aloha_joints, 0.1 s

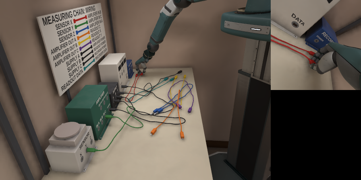R joints 68 91 56 -5 -16, 317 -632 28, -14 -10 -98, 57 -82 0, 8, tips 16 36 123, 24 59 125, 8 59 124. Torso joints 848. Base. Camera 793 654 567, -27 -86 -44, -93 34 -9
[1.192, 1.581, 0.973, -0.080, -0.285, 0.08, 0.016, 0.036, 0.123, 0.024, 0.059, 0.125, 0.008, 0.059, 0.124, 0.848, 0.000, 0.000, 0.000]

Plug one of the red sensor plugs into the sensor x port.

[1.223, 1.494, 1.092, -0.111, -0.282, 0.00, 0.018, 0.058, 0.114, 0.022, 0.049, 0.121, 0.006, 0.047, 0.119, 0.848, 0.000, 0.000, 0.000]
